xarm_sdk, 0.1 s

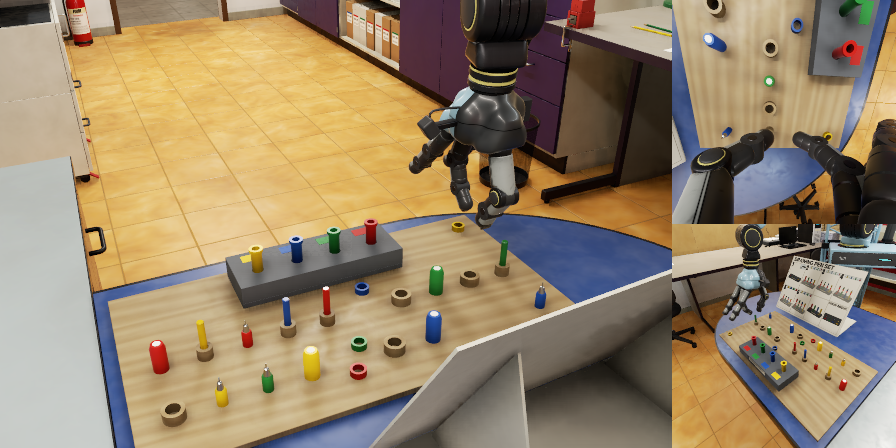R 504 -435 123, 6 -4 -100, 79 -61 7, 24, tips 0 -25 175, 30 120 161, 0 22 177, -30 120 161. Camera 254 378 566, 44 -75 -49, -87 -49 -3
arm.set_servo_cartesian([503.6, -435.0, 123.2, 175.9, -0.4, 52.1])
arm.set_gripper_position(133)
arm.move_thumb(0.0, -25.5, 175.4)
arm.move_index(30.3, 120.5, 160.8)
arm.move_middle(0.0, 21.7, 177.4)
arm.move_ring(-30.3, 119.9, 161.2)

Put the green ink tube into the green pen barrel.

arm.set_servo_cartesian([469.6, -446.2, 120.5, 176.1, -0.3, 52.0])
arm.set_gripper_position(142)
arm.move_thumb(0.0, -25.6, 176.3)
arm.move_index(30.3, 125.4, 155.8)
arm.move_middle(0.0, 23.5, 178.3)
arm.move_ring(-30.3, 124.8, 156.3)
